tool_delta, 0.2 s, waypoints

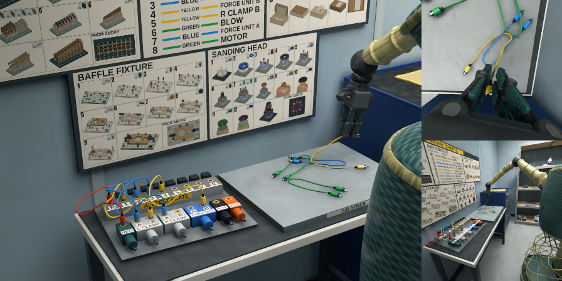R 440 799 1849, -15 99 -4, -26 0 97, 13. Base. Camera 931, -1 41 91, 100 2 0

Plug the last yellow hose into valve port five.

R499500501500500500487 B500500500
